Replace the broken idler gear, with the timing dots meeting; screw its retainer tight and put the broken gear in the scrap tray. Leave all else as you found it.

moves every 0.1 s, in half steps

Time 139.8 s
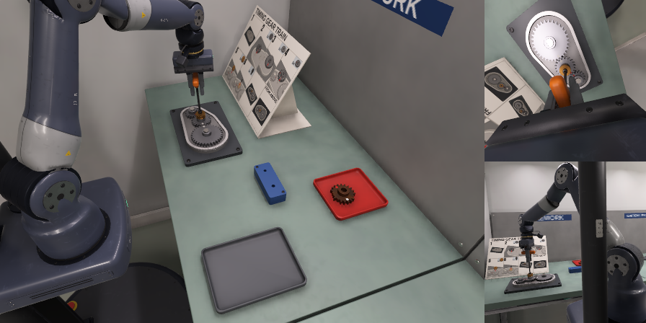C544 R464633464500600500402500482017e424540398

R500500497500408500500
R500500497501398498500
R500498497500396500500
R500498497500396500500
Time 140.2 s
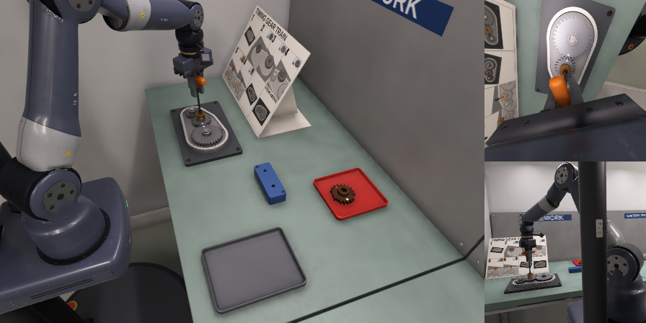C544 R464633464500600500442500419017e424539398

R500498497500396500500
R500498497500394500500
R500498497500394500500
R498498499500396500500
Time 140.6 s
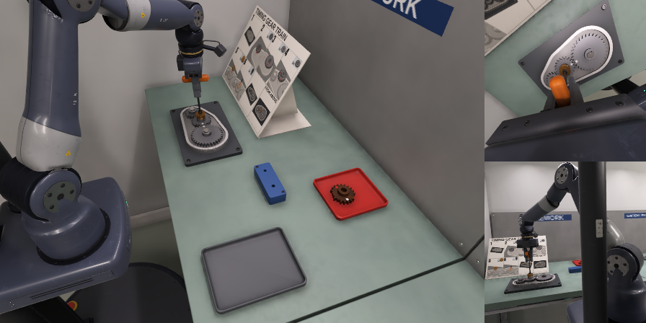C544 R464633464500600500518500402017e424539398

R498498499500396500500
R500498497500396500500
R500498497500394500500
R500498497500396500500
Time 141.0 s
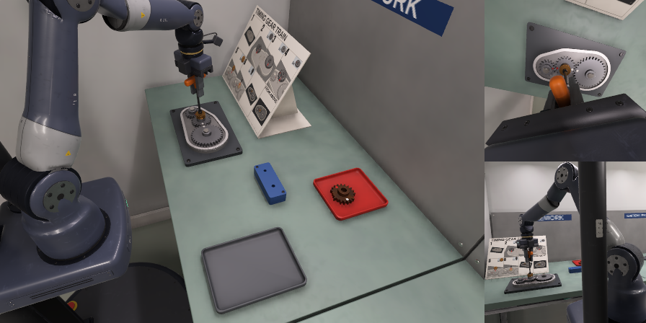C544 R464633464500600500583500444017e424539398

R498498499500394500500
R500498497500394500500
R501500498500396500500
R501500498500396500500
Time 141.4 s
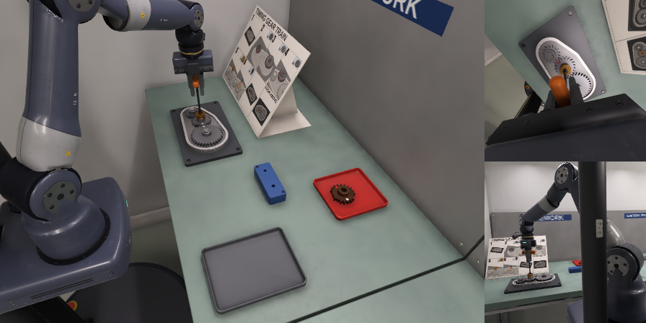C544 R464633464500600500598500521017e424539398

R498498499500396500500
R498498499500396500500
R500498497500396500500
R500498497500394500500
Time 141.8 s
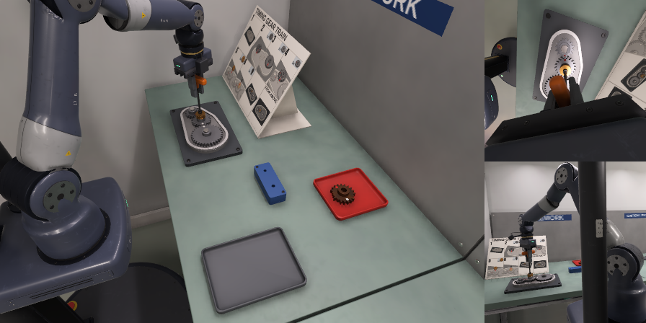C544 R464633465500600500553500585017e424540398

R500498497500398500500
R500498497501408498500
R500498497501422498500
R500498497500440500500
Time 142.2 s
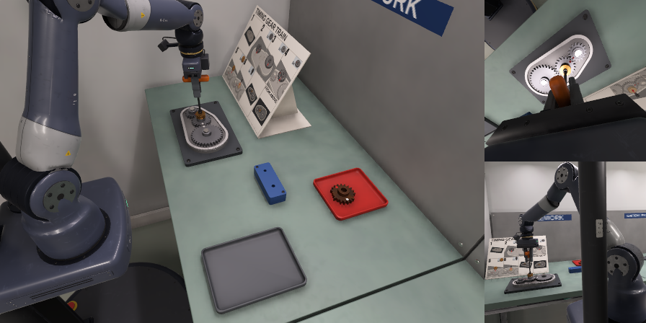C544 R464633464500600500491500600017e424539398

R500498497500458500500
R500498497500474500500
R498498499500486500500
R498498499500492500500
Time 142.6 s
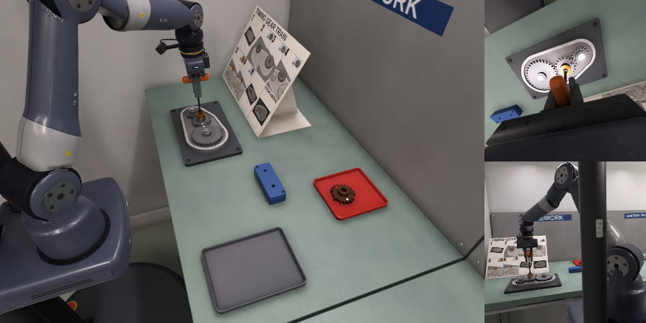C544 R464633464500600500473500596017e424539398

hold
hold
R500502497
R500506497
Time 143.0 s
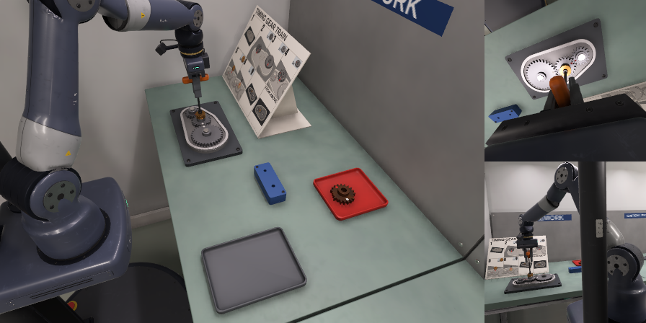C544 R463634464500600500472500596017e424539398

R500508497
R500506497
R500502497500508500500
R500498497500516500500
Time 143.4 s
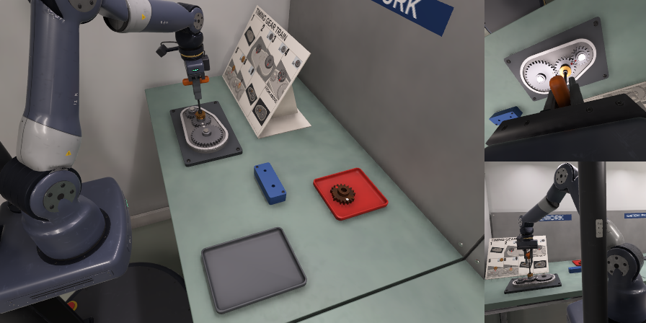C544 R464635464500600500477500597017e424540399

R500498497500530500500
R500498497500544500500
R500498497500562500500
R500498497500576500500
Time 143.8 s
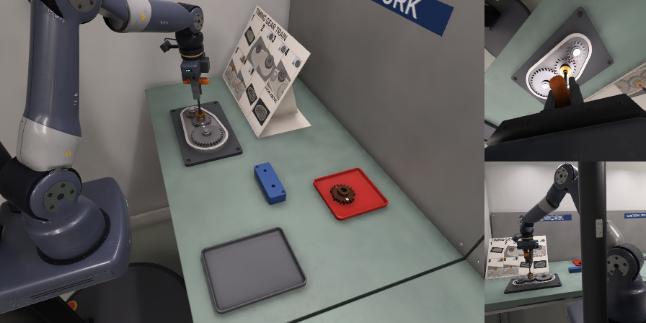C544 R464635464500600500508500600017e424540398

R500498497500588500500
R500498497500594500500
R500500497500596500500
R500500497499598502500
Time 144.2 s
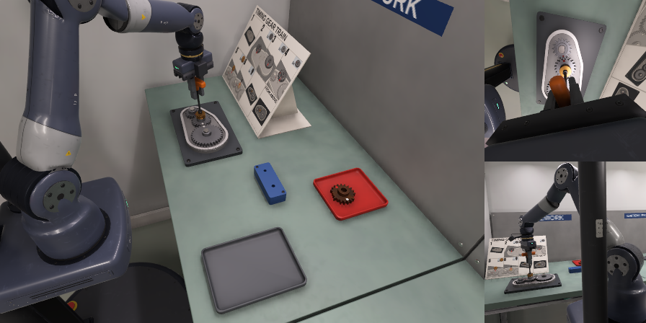C544 R464635465500600500577500564017e424540398

R500500497499598502500
R500500497498598499500
R500498497498598499500
R500498497500598500500
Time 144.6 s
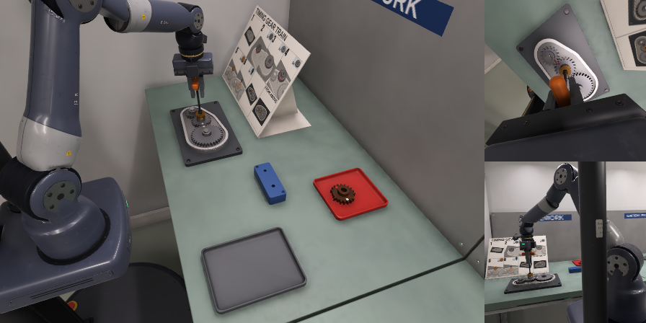C544 R464635465500600500600500494017e424540399

R500498497500600500500
R500498497500596500500
R500498497500596500500
R500498497500600500500
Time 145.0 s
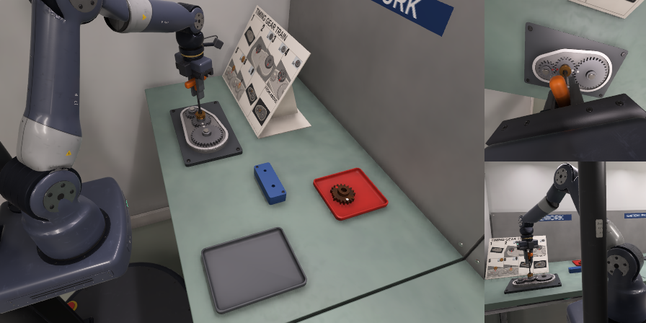C544 R464635465500600500569500428017e424540399

R500498497500598500500
R500498497500598500500
R500498497500598500500
R500498497500598500500
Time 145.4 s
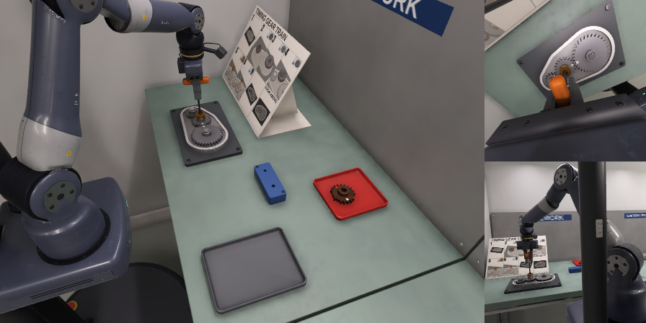C544 R464635464500600500501500400017e425540399

R498498496500598500500
R498498496500596500500
R498498496500598500500
R498498499500600500500
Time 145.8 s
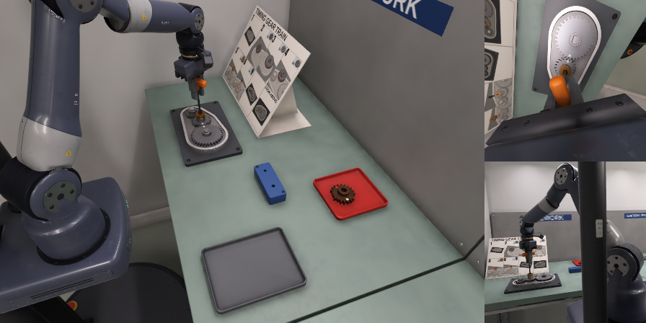C544 R464635464500600500433500426017e424540399

R498498499500598500500
R500500497500598500500
R500500497500594500500
R500500497500588500500
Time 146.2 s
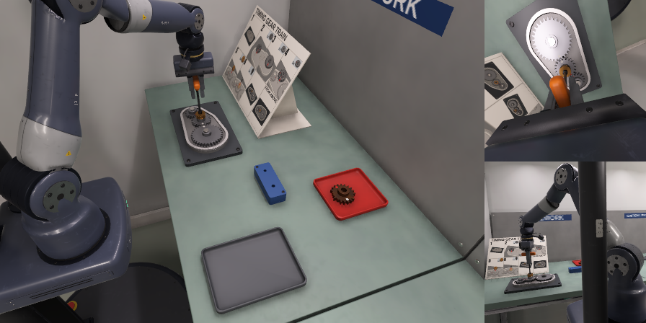C544 R464635464500600500401500489017e424540399

R500498497500572500500
R500498497500556500500
R500498497500538500500
R500498497500526500500
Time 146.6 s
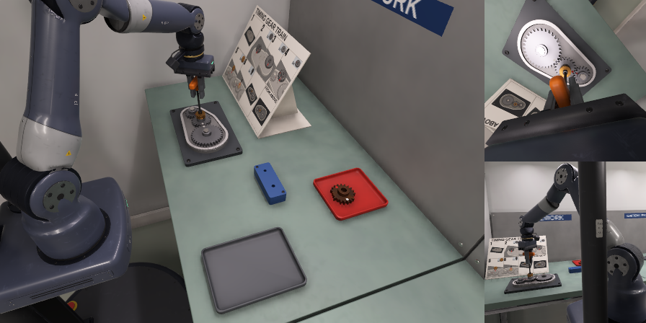C544 R464635464500600500404500527017e425540399

R500498497500514500500
R500498497500506500500
hold
hold
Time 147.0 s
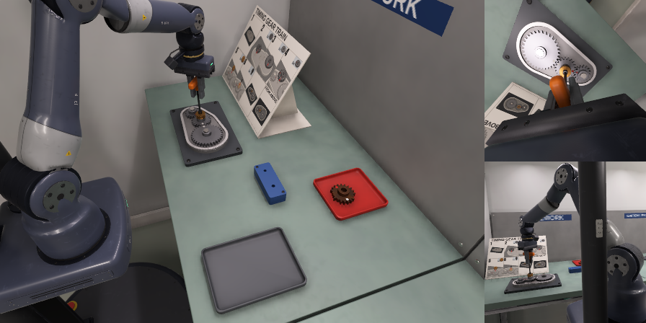C544 R464635464500600500405500532017e425540399

R500496497498498499500
R500492497498494499500
R500488497500492500500
R500486497500492500500
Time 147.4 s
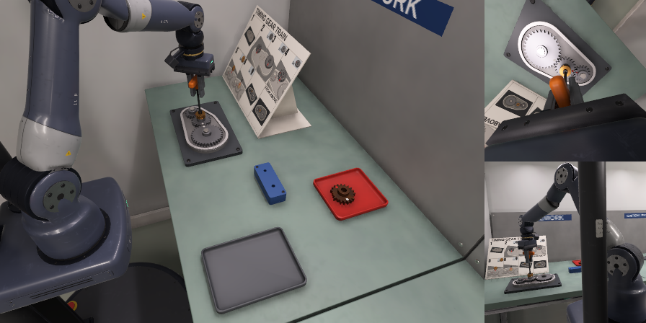C544 R464634464500600500404500528017e424540398

R498492499500490500500
R498496499500482500500
R501498498500468500500
R501498498500452500500
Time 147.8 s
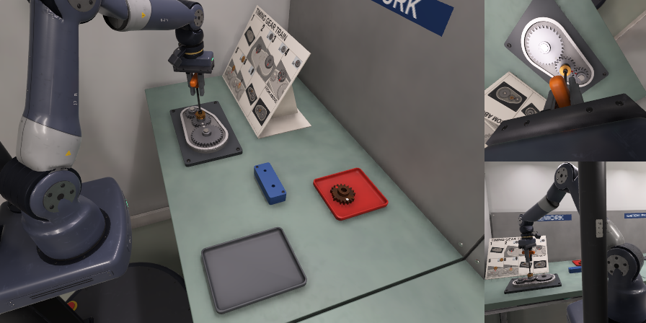C544 R464633464500600499400500509017e424540398

R500500497502434501500
R498500499502420501500
R498498499500408500500
R498498499500400500500
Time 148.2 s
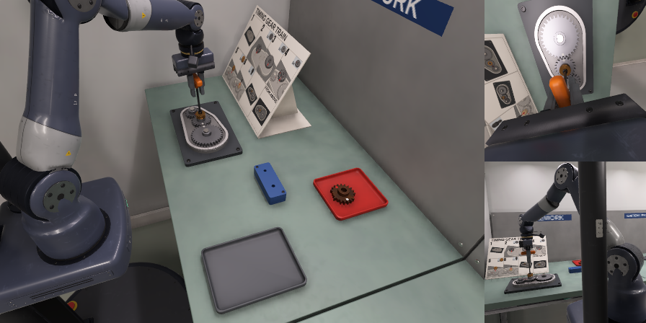C544 R464633464500600500415500447017e424540398

R500498497500396500500
R501498496500396500500
R500498497502396501500
R500498497502396501500
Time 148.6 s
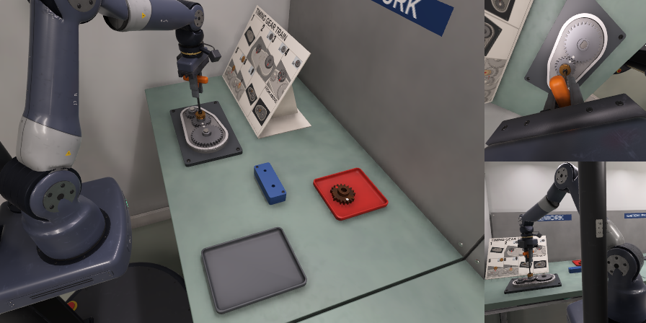C544 R464633464500600500478500402017e424540398

R500498497500394500500
R500498497500396500500
R498498499500396500500
R501498498500396500500
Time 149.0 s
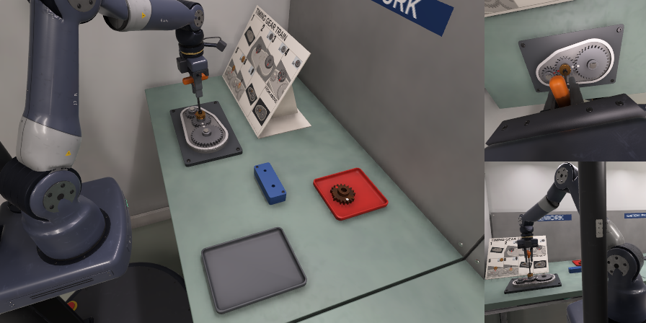C544 R464633464500600500546500411017e424540398

R500500497500396500500
R500500497500396500500
R500498497500396500500
R498498499500396500500
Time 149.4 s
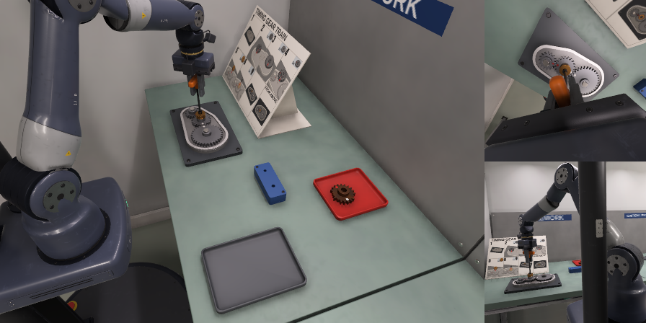C544 R464633464500600499598500481017e424540398

R498498499500396500500
R500498497500396500500
R500498497500394500500
R500498497502394501500
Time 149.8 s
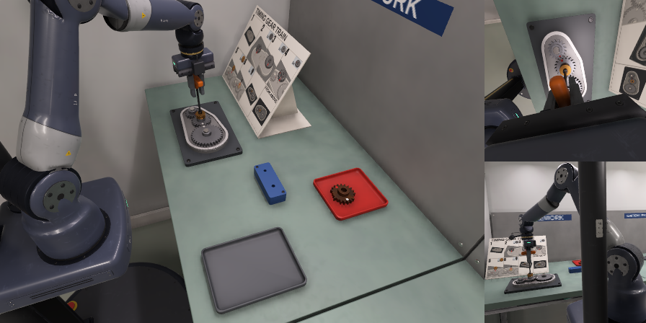C544 R464633465500600499582500558017e424540398

R500498497502396501500
R500498497501398498500
R498498499501398498500
R498498499500406500500
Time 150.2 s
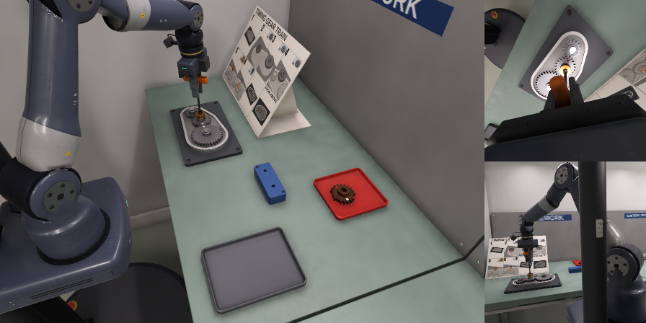C544 R464633465500600500518500598017e424539398

R500498497500422500500
R500498497500442500500
R500498497500458500500
R501498498500472500500
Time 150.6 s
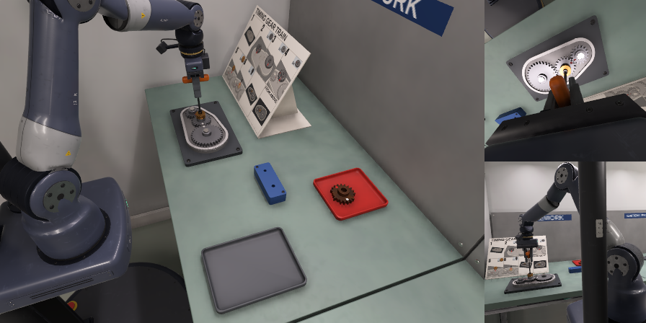C544 R464633464500600500478500597017e424539398

R500498497500484500500
R500498497500494500500
hold
hold
R500502497
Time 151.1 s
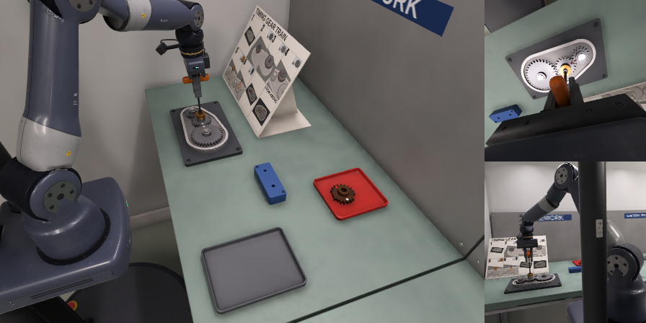C544 R464633464500600500473500596017e424540398

R500506497
R498508499
R498506499
R500504497500506500500
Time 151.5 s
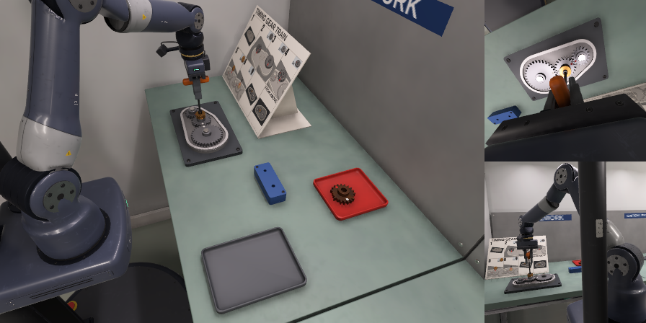C544 R464635465500600500473500596017e424540399

R500500497500514500500
R500498497500530500500
R500498497500544500500
R500500497500558500500
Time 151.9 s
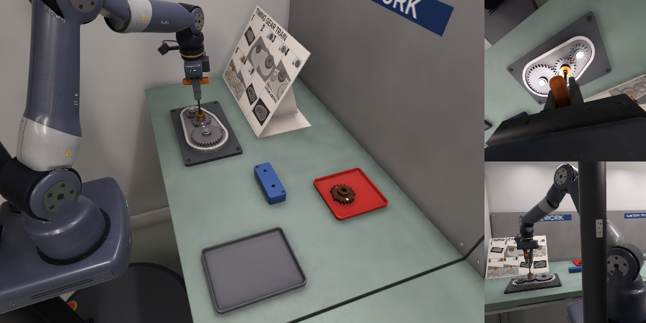C544 R464635464500600500489500599017e424540399

R500500497500572500500
R500500497500586500500
R500500497500592500500
R500500497500594500500
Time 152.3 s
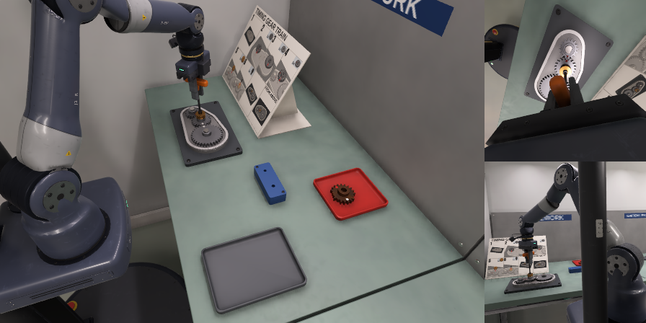C544 R464635465500600500553500585017e424540399

R500498497500596500500
R500500497500594500500
R500500497500594500500
R500500497500594500500
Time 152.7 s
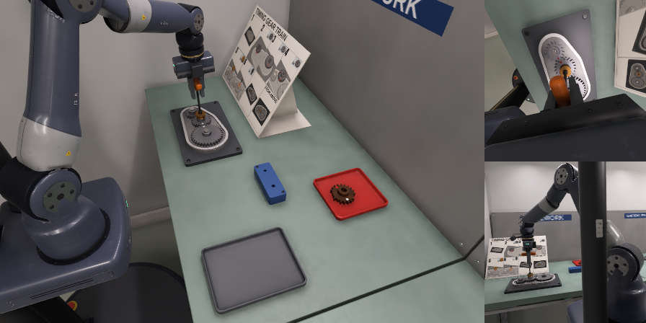C544 R464635464500600501596500529017e424540399

R500500497499596502500
R500500497499594502500
R500500497500594500500
R500498497500594500500
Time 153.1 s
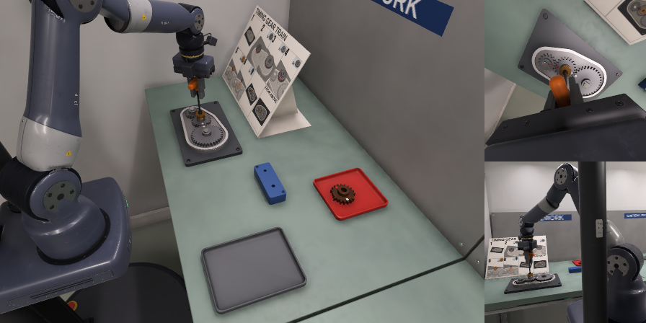C544 R464635464500600500591500457017e424540399

R500498497500594500500
R500498497500596500500
R500498497500594500500
R500500497499590502500
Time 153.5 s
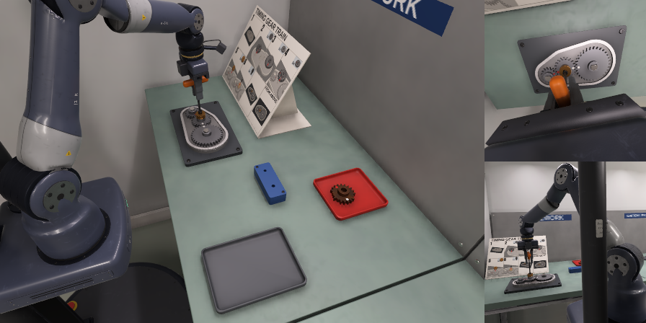C544 R464635464500600500540500408017e424540399

R500500497499584502500
R500500497500572500500
R500498497500554500500
R500498497500536500500
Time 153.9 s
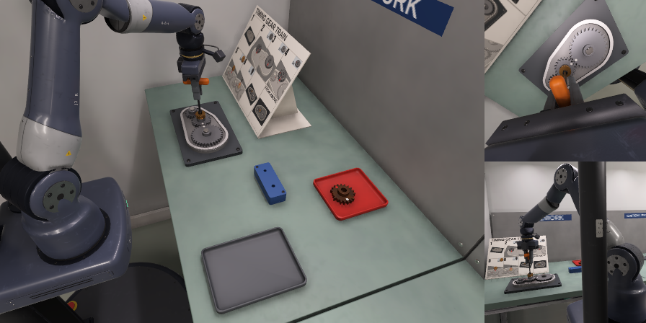C544 R464635464500600500492500400017e425540399

R500498497500526500500
R500500497500514500500
hold
R500500497498502499500
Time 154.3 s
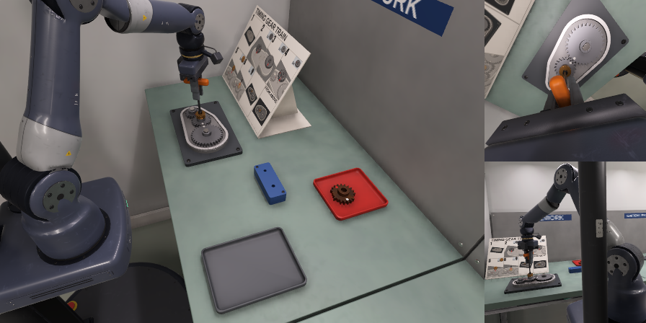C544 R464635464500600500475500403017e425540399

hold
R500500497500500500500
hold
R500500497500502500500
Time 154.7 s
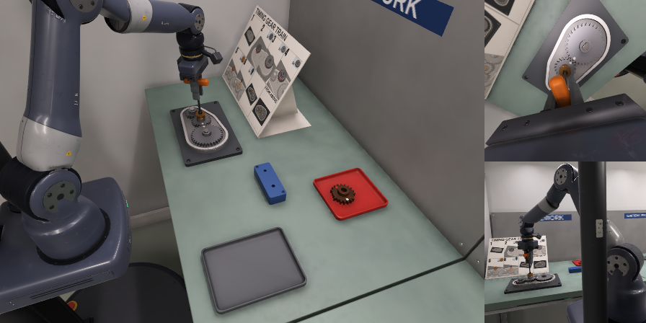C544 R464635464500600500475500403017e425540399

R500500497500520500500
R500500497500536500500
R500500497500544500500
R500500497500542500500
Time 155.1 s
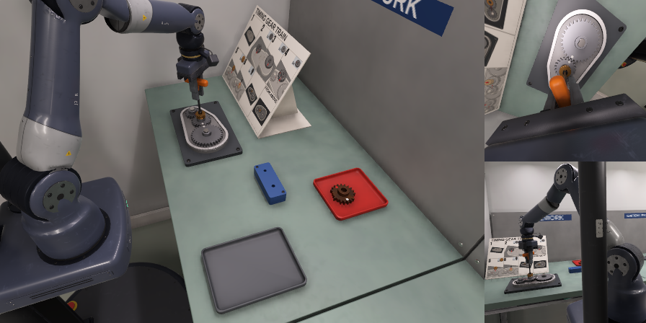C544 R464635464500600500453500412017e425540399

R500500497500526500500
hold
hold
R500500497498512499500
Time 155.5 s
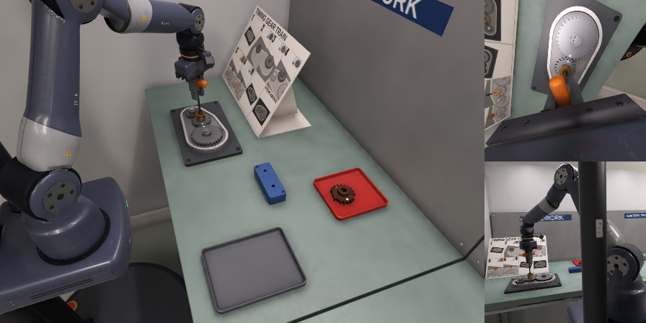C544 R464635464500600500443500418017e425540399

R498500499498524499500
R500500497500528500500
R500500497500524500500
R500500497500516500500
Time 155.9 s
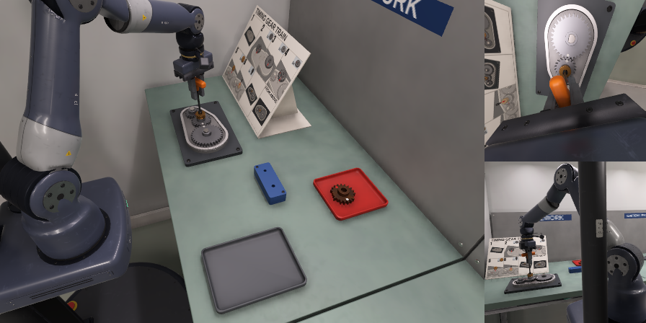C544 R464635464500600500429500429017e425540399

hold
hold
R500500497500508500500
R500500497500514500500
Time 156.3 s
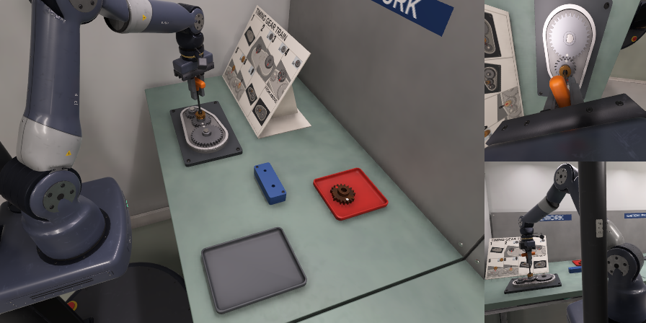C544 R464635464500600500426500433017e425540399

R500500497500518500500
R500500497500518500500
hold
R500500497500504500500
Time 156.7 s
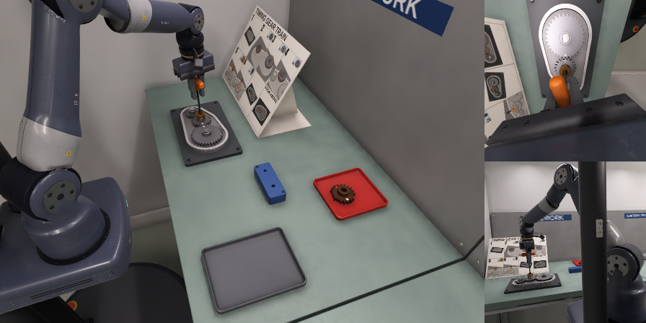C544 R464635464500600500419500441017e425540399

hold
hold
R500500497500506500500
R500500497500512500500
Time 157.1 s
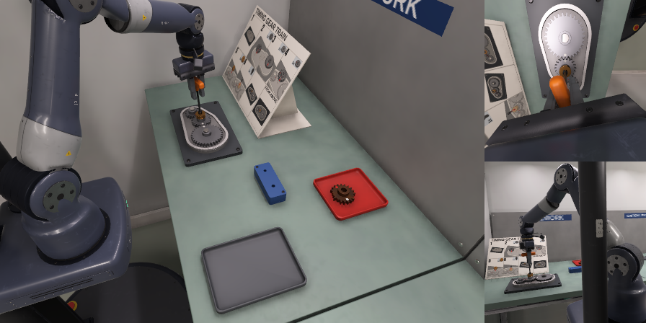C544 R464635464500600500418500443017e425540399

R500500497500514500500
R500500497500512500500
R500500497500508500500
hold
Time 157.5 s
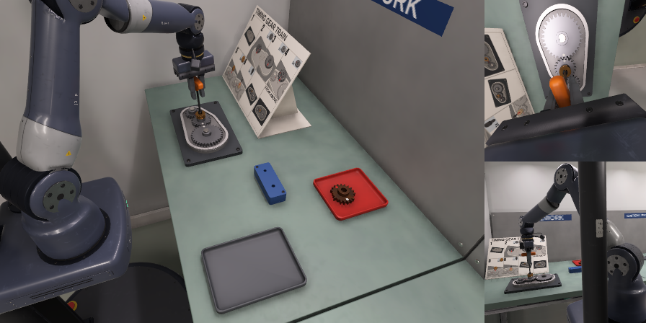C544 R464635464500600500413500451017e425540399

hold
R500500497500506500500
R500500497500512500500
R500500497500514500500
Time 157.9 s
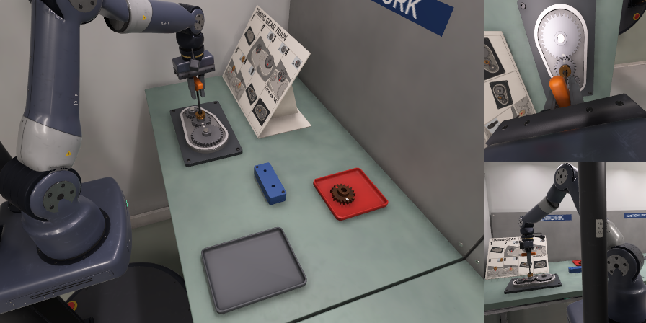C544 R464635464500600500411500454017e425540399

R500500497500514500500
hold
hold
R500500497500508500500
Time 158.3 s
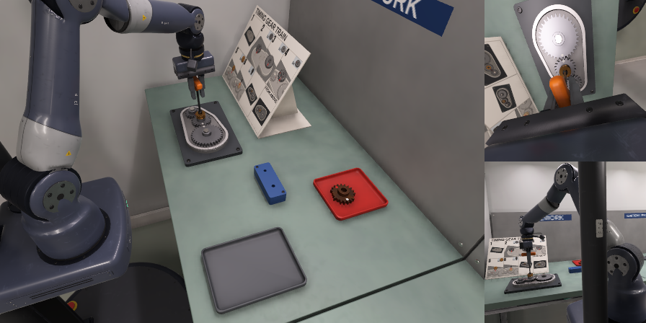C544 R464635464500600500408500460017e425540399

R500500497500512500500
R500500497500514500500
R500500497500514500500
hold
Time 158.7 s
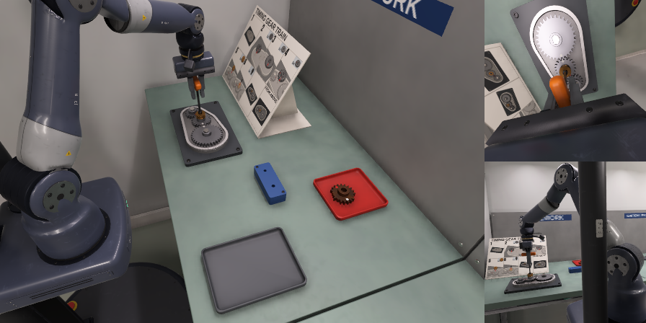C544 R464635464500600500405500469017e425540399

R500500497500504500500
hold
hold
R500500497500506500500
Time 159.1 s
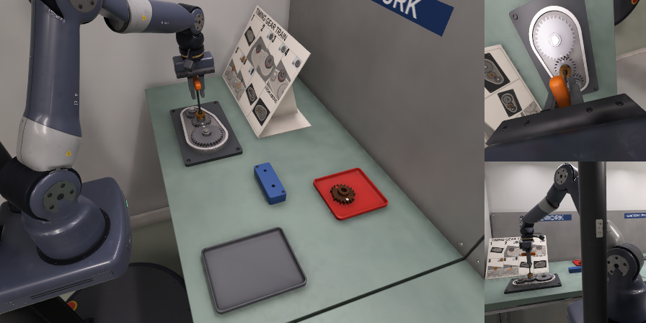C544 R464635464500600500405500470017e425540399

R500500497500512500500
R500500497500514500500
R500500497500514500500
hold
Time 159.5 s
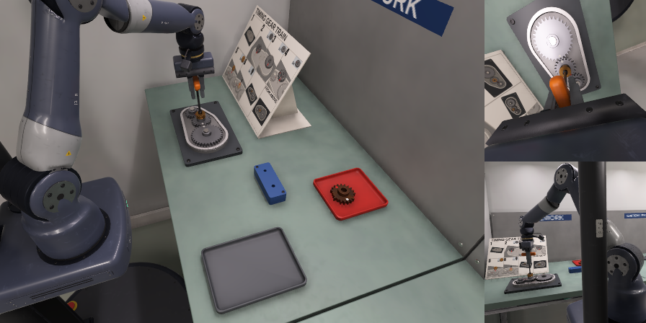C544 R464635464500600500402500478017e425540399

R500500497500504500500
hold
hold
R500500497500508500500
